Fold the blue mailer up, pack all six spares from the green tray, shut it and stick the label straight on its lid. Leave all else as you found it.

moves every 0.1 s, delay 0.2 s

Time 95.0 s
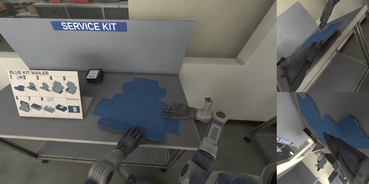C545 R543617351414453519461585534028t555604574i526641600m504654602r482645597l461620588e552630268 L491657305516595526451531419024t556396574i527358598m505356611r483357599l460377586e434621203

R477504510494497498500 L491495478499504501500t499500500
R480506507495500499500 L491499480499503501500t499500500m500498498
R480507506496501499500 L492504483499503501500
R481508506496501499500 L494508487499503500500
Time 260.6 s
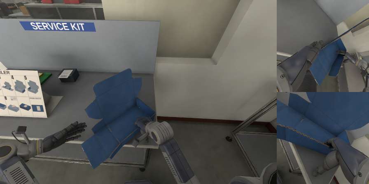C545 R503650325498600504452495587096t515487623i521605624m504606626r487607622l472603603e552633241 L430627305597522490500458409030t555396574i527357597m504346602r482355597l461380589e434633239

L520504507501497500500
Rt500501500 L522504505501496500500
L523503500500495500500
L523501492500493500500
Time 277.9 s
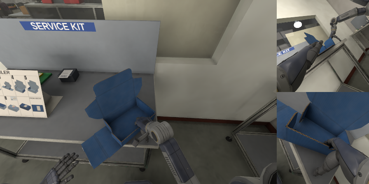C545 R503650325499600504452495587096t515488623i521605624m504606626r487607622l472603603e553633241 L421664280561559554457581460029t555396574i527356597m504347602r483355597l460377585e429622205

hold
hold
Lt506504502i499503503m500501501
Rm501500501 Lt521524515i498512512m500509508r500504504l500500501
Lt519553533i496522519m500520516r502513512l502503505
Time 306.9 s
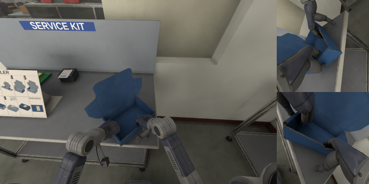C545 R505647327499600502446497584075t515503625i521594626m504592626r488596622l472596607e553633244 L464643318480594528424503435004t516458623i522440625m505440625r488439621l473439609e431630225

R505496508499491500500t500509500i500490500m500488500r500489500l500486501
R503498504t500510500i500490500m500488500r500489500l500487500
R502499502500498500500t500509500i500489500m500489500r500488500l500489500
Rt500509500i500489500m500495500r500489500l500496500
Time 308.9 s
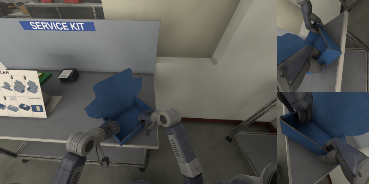C545 R508645331499600501433499575003t515542624i521560625m504560625r488559622l473557609e554633253 L464643318480594528424503435004t516459623i522440625m505440625r488439621l473439609e431630224

Rt504529484l500497499
Rr501496499l500498500
Rr501497499 Lt500472486l501501500
hold
Rr500496499
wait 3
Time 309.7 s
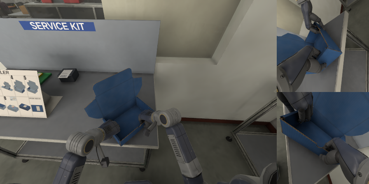C545 R508645331499600501433498574000t515545623i521557624m503557625r487557621l472556609e554633253 L464643318480594528424503435004t516459623i522440625m505440625r488439621l473439609e431630224

L500500498
L501499497
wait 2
L500500499
hold
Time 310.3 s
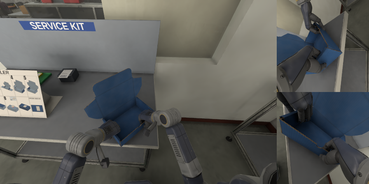C545 R508645331499600501433498574000t515544623i521557624m503557625r487557622l472556609e554633253 L464643318480594528424503435004t516458623i522440625m505440625r487439621l473439609e430630224

R501498499 L500498499
R500495499 L500495499
R501491498500502500500 L500491500500501500500
R504489495500504500500 L501489500500504500500
R507488491500507500500 L503488501500507500500
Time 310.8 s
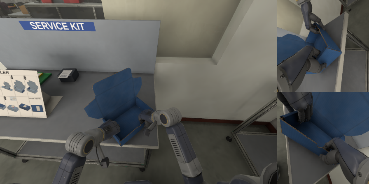C545 R508643331499600501433499575000t515544623i521557624m503557625r487557622l472556609e554633253 L464642318480594528424503435004t516458623i522440625m505440625r487439621l473439609e431630224

R509489487500510500500 L505489501500509500500
R510490485500512500500 L506490501501511500500t500473486i498517493r501503499l500501500
R511492484500514500500t504528485i499486494m501492496r501495498l501498499 L507492502501512500500
R511493483500514500500 L508493503500513500500
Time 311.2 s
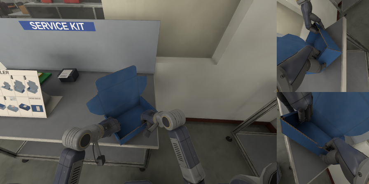C545 R511639327499600501442498582000t515544623i521557624m503557625r487557622l472556609e553633251 L465637318483594530417503444004t516458623i521440625m505440625r488439621l473439609e437632229

R511494483500514500500 L508494504500514500500i500518493m500510496l500502499
R510494483500514500500 L509494505500514500500
R509495483500514500500 L510495506500513500500
R509496484500514500500 L511495506500513500500
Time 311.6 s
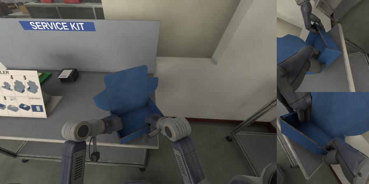C545 R515636320498600501460498592000t515544623i520557624m504557625r488557621l473556609e552633243 L469635321490594533407503463004t515458623i520440625m504439625r488439621l472439609e445633237

R509496484499514500500 L512495506500513500500
R508496485499514500500 L512496506501512500500
R507497488500513499500 L512497505501512500500
R506499489500511499500 L510498503500510500500
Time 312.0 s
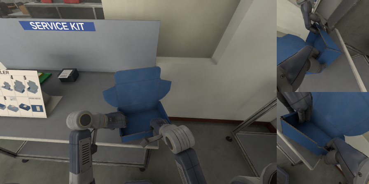C545 R519634313498600501480498598000t515544623i520557624m504557625r488557621l473556609e552633234 L474633324497594534402503483004t515458623i520440625m504440625r488439621l472439609e454633247

R504500491500509500500 L508498502500508500500
R503500494500506500500 L505499501500505499500
R501499497500503500500 L502499500500502499500
hold
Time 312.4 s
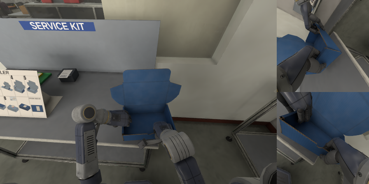C545 R521634309499600502495498600000t515544623i520556624m504557625r488557621l473556609e552632229 L479632326502594534400503497004t515458623i520440625m504440625r488439621l472439609e459631253

hold
R500500499
B500501500
B499506499
B497514498
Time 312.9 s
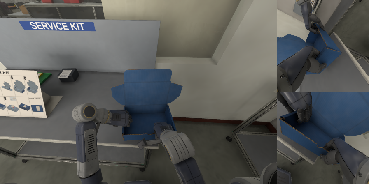C545 R522633309499600501496499600000t515544623i520556624m504557625r488557621l473556609e552631229 L479632326502594534400503498004t515458623i520440625m504440625r488439621l472439609e459631254

B494523497
R496499498500502499500 B493531496
B491539496
B490545495
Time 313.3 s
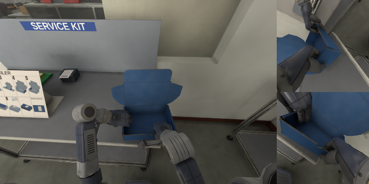C545 R521634308498600501496499600000t515544623i520556624m504557625r488557621l473556609e551631228 L478632325502594534400503498004t515458623i520440625m504440625r488439621l472439609e458631253

B489551494
B488556493
B486560492
R499499499 B485563492
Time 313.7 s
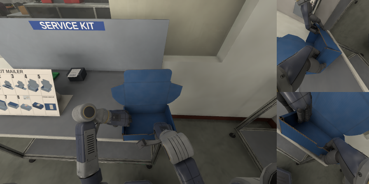C545 R521634309499600501497499600000t515544623i520556624m504557625r488557621l472556609e552632229 L479632326502594534400503498004t515458623i520440625m504440625r488439621l472439609e459631254

B485566492
Lt502473487 B485567492
B485567492
B486566492
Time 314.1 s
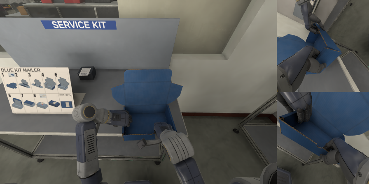C545 R521633309499600501497499600000t515544623i520556624m504557625r488557621l472556609e552632230 L479632326502594534400503498004t515458623i520440625m504440625r488439621l472439609e459631254

Rt503528485i501487495r500496498l500497499 B486565492
B486561492
B487557493
B489552493
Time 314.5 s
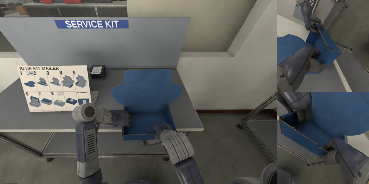C545 R522633309499600501497499600000t515544623i520556624m504557625r488557621l472556609e553632230 L479632326502594534400503498004t515459624i520440625m504440625r488439621l472439609e460631254

B490547494
L502500500 B491540495
B492532496
B494524497
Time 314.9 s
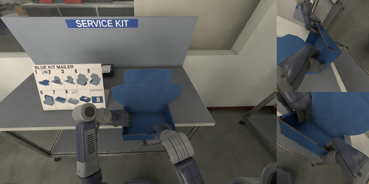C545 R522633309499600501497499600000t515544623i522556624m504557625r487557621l472556609e553632230 L479632326503594534400503498004t515459624i520440625m504440625r488439621l472439609e460631254

B496517498
B499509499
B500504500
B500505500
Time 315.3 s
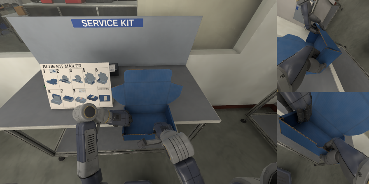C545 R522633309499600501497499600000t515544623i522556624m504557625r487557621l472556609e553632230 L479632326503594534400503498004t515459624i520440625m504440625r488439621l472439609e460631254

B500510500
B500516500
B500523500
B500528500
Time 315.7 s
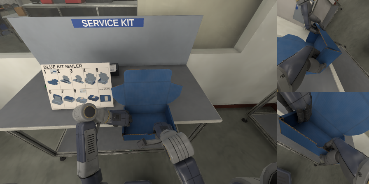C545 R521634309499600501497499600000t515544623i522556624m504557625r487557621l472556609e551632229 L478632326502594534400503498004t515459624i520440625m504440625r488439621l472439609e458631254

B500533500
B500537500
B500542500
B500546500
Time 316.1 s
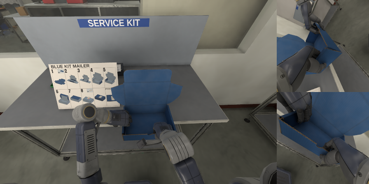C545 R521633309499600501497499600000t515544623i522556624m504557625r487557621l472556609e552632230 L479632326502594534400503498004t515459624i520440625m504440625r488439621l472439609e459631254

Rt503527486l501497499 B500551500
B500554500
B500558500
B500561499
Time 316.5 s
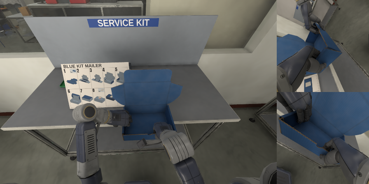C545 R521633309499600501497499600000t515544623i522556624m504557625r487557621l472556609e552632230 L479632326502594534400503498004t515459624i520440625m504440625r488439621l472439609e459631254

B500564499
B500566500
Lt503473486r499502499l499501500 B500568500
B500570500
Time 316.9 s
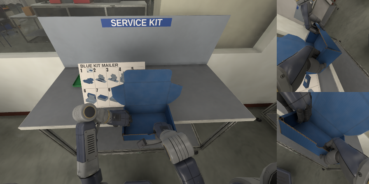C545 R521633309499600501497499600000t515544623i522556624m504557624r487557621l473556609e552632230 L479632326502594534400503498004t515459624i520440625m504440625r488439621l472439609e459631254

B500571500
B500572500
Lr500502500l501502500 B500572500
B500572500
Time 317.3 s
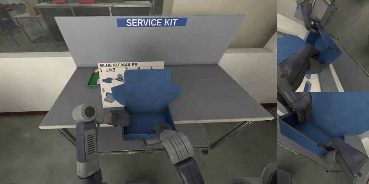C545 R522633309499600501497499600000t515544623i522556624m504557624r487557621l473556609e552632230 L479632326502594534400503498004t515459623i520440625m504440625r487439620l471439609e459631254

B500571500
B500570500
B500569500
B500567499
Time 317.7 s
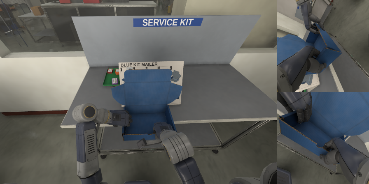C545 R522633309499600501497499600000t515544623i522556624m504557624r487557621l473556609e552632230 L479632326502594534400503498004t515459623i520440625m504440625r487439621l472439609e459631254

Li501517493r501503499l500502500 B500565499
B500562500
B500559500
Li498515494r500503499l500503499 B500556500
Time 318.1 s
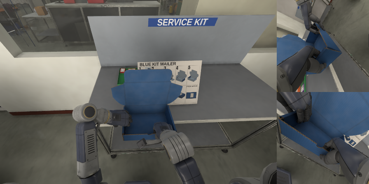C545 R522633309499600501497499600000t515544623i522556624m504557624r487557621l473556609e553632230 L479632326502594534400503498004t515459623i521440625m504440625r487439621l472439609e460631254

B500553500
B500548500
B500544500
Rt504528486l502497499 B500539500
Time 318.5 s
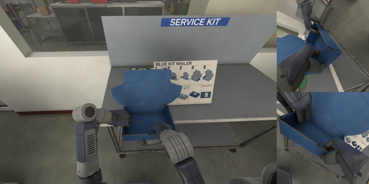C545 R522633309499600501497499600000t515544623i522556624m504557624r487557621l473556609e553632230 L479632326502594534400503498004t516459624i522441625m504440625r487440621l472440609e460631254

B500535500
B500530500
B500524500
B500519500
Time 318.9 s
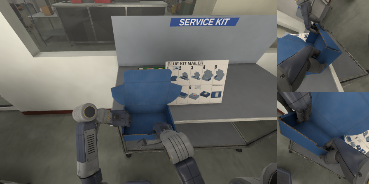C545 R522633309499600501497499600000t516544623i522556624m504557624r487557621l473556609e553632230 L479632326502594534400503498004t516459624i522441625m504440625r487440621l472440609e460631254

B500514500
B500508500
Rt504528485l500497499 B500503499
B501503497
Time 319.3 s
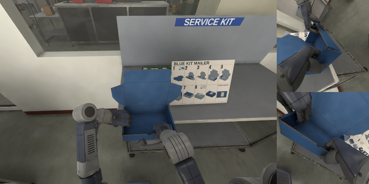C545 R522633309499600501497499600000t516544623i522556624m504557624r487557621l473556609e553632230 L479632326502594534400503498004t516459624i522441625m504440625r487440621l472440609e460631254

B502507493
B503513487
B504518482
B505523477
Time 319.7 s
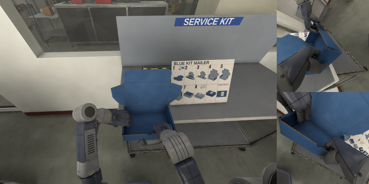C545 R521633309499600501497499600000t516544623i522556624m504557624r487557621l473556609e551632230 L479632326502594534400503498004t516459624i522441625m504440625r487440621l472440609e458631254

B507528472
Lt501473487l501502500 B508532468
B510536463
B511541459
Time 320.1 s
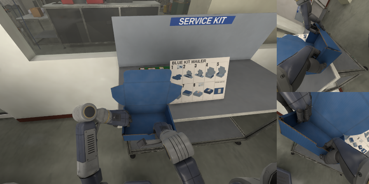C545 R521633309499600501497499600000t516544623i522556624m504557624r487557621l473556609e552632230 L479632326502594534400503498004t516459624i522441625m504440625r487440621l472440609e459631254

L499499499 B512545455
B513548451
B514552447
B515555444
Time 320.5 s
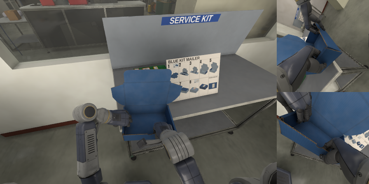C545 R521633309499600501497499600000t516544623i522556624m504557624r487557621l473556609e552632230 L479632326502594534400503498004t515459624i522441625m504440625r487440621l473440609e459631254

B516558441
B518561438
B519564435
B519565433
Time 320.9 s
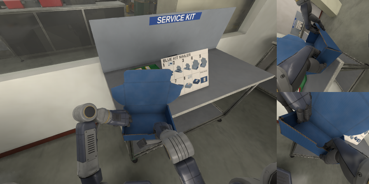C545 R521633309499600501497499600000t516544623i522556624m504557624r487557621l473556609e552632230 L479632326502594534400503498004t515459624i522441625m504440625r487440621l473440609e459631254

B519567432
B520568430
B520569429
B520570429
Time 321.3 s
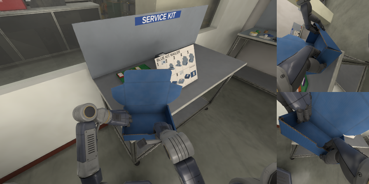C545 R522633309499600501497499600000t516544623i522556624m504557624r487557621l473556609e552632230 L479632326502594534400503498004t515459624i522441625m504440625r487440621l473440609e459631254

B521570429
B521570428
B521570428
B520569429
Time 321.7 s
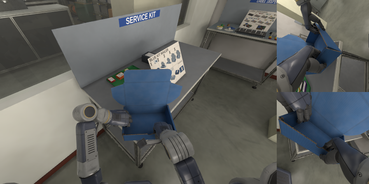C545 R522633309499600501497499600000t516544623i522556624m504557624r487557621l473556609e552632230 L479632326502594534400503498004t515459624i522441625m504440625r487440621l473440609e459631255

B520568431
Ll501503499 B519566432
B519565434
B518563436
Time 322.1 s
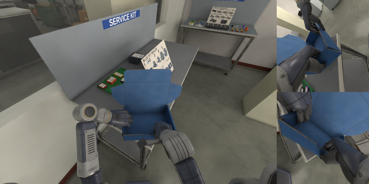C545 R522633309499600501497499600000t516544623i522556624m504557624r487557621l473556609e553632230 L479632326502594534400503498004t515459624i522441625m504440625r487440621l473440609e460631254

B517560439
B516557442
B515554445
B514551448
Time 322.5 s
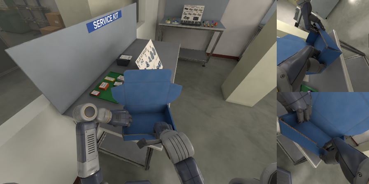C545 R522633309499600501497499600000t516544623i522556624m504557624r487557621l473556609e553632230 L479632326502594534400503498004t515459624i522441625m504440625r487440621l473440609e460631254

B513548451
B512544455
B510539460
B509535465
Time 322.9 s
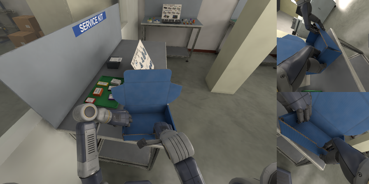C545 R522633309499600501497499600000t516544623i522556624m504557624r487557621l473556609e553632230 L479632326502594534400503498004t515459624i522441625m504440625r487440621l473440609e460631254

B508531469
B507526473
B505521478
B504517483
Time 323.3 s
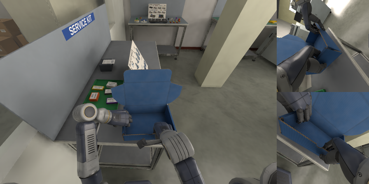C545 R522633309499600501497499600000t516544623i522556624m504557624r487557621l473556609e553632230 L479632326502594534400503498004t515459624i522441625m504440625r487440621l473440609e460631254

Ri498486494r501495498 B502512488
B501506494
hold
hold
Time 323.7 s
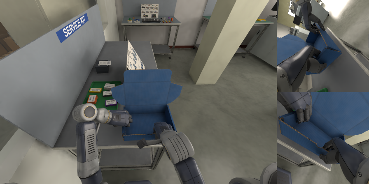C545 R522633309499600501497499600000t516544623i522556624m504557624r487557621l473556609e553632229 L479632326502594534400503498004t515459624i522441625m504440625r487440621l473440609e460631254

hold
hold
hold
hold
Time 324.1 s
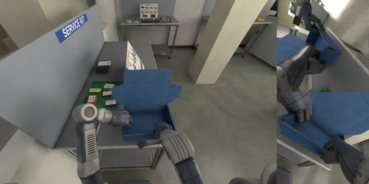C545 R521633309499600501497499600000t515544623i521556624m504557624r488557621l473556609e552632230 L479632326502594534400503498004t515459624i522441625m504440625r487440621l473440609e459631254

B506500500
Lr501504499l500502499 B517501500
B524502500
B521502500
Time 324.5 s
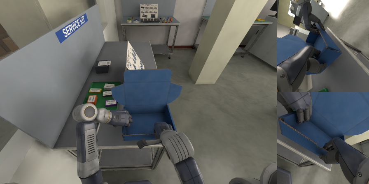C545 R522633309499600501497499600000t515544623i521556624m504557624r488557621l473556609e552632231 L479632326502594534400503498004t515459624i522441625m504440625r487440621l473440609e459631255

B511500500
hold
hold
hold
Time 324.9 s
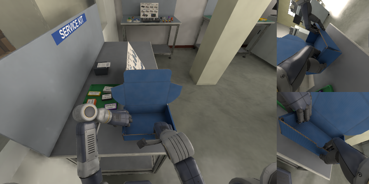C545 R522634308499600500497500600000t515544623i521556624m504557624r488557621l473556609e553631227 L479633325502594533400503498004t515459624i522441625m504440625r488440621l473440609e460631251

hold
hold
hold
hold
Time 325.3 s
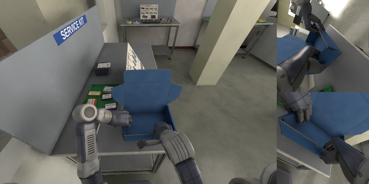C545 R521633309499600501497499600000t515544623i521556624m504557624r488557621l473556609e552632231 L479632326502594534400503498004t515459624i522441625m504440625r488440621l473440609e459631255

hold
Ri499487495
L500500499
R500504500 L500504500
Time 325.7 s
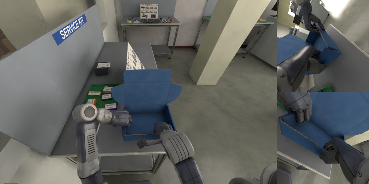C545 R522633309499600501497499600000t515544623i521556624m504557624r488557621l473556609e552632229 L479632326502594534400503498004t515459624i522441625m504440625r488440621l473440609e459631254

R500509500 L499508500
R500512499 L499511498
R500514499 L499513497
R500514500 L500514498
